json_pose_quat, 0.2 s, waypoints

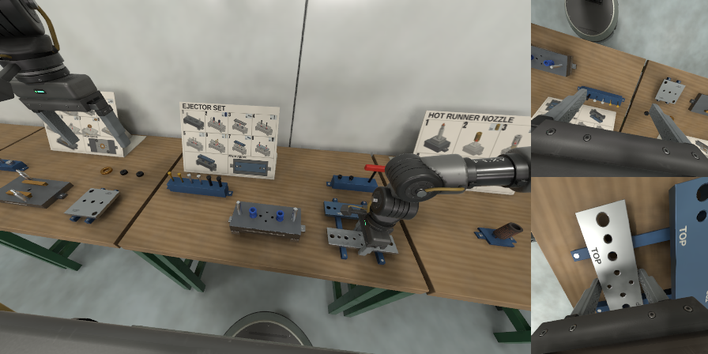R 407 -276 21, 0 0 -100, 100 -5 0, 64. L 419 394 362, 0 0 -100, 0 100 0, 110. Base. Camera 131 7 577, 69 6 -72, 9 -100 0
{"right": {"position": [0.407, -0.276, 0.021], "rotation": [0.001, 0.724, 0.689, -0.001], "gripper": 0.064}, "left": {"position": [0.419, 0.394, 0.362], "rotation": [0.000, 0.000, 1.000, 0.000], "gripper": 0.110}, "base": [0.000, 0.000, 0.000]}

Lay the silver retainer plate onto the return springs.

{"right": {"rotation": [0.002, 0.725, 0.689, -0.001], "gripper": 0.056}, "left": {"position": [0.419, 0.395, 0.362]}}
